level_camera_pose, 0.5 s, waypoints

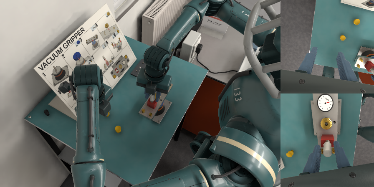R 53 745 497, 0 100 0, 94 0 -33, 29. L -122 670 363, 0 100 0, 52 0 85, 44. Base. Camera 892, 1 82 57, 100 -1 0
R513686374500600500594500467029 L469667341500600500552500585044 B500500500

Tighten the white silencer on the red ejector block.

R513686375500600500580500560029
